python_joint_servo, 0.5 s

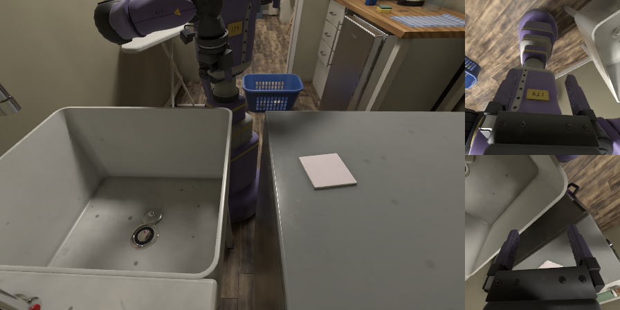R joints 73 80 -57 121 99 -99 31, 286 -256 422, -5 11 -99, -18 98 12, 68. L joints 108 7 -59 111 115 -115 113, 226 -24 556, 0 0 -100, 0 -100 0, 68. Torso joints 337. Camera 696 -574 665, -55 48 -68, 67 74 -2
right.servo_j([1.271, 1.396, -0.994, 2.115, 1.725, -1.724, 0.537])
right.gripper.move(0.068)
left.servo_j([1.885, 0.118, -1.028, 1.929, 2.007, -2.003, 1.969])
left.gripper.move(0.068)
torso.move(0.337)

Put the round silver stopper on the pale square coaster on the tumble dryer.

right.servo_j([1.089, 1.390, -1.528, 1.675, 1.233, -1.211, -0.345])
left.servo_j([1.884, 0.120, -1.027, 1.932, 2.009, -2.003, 1.971])
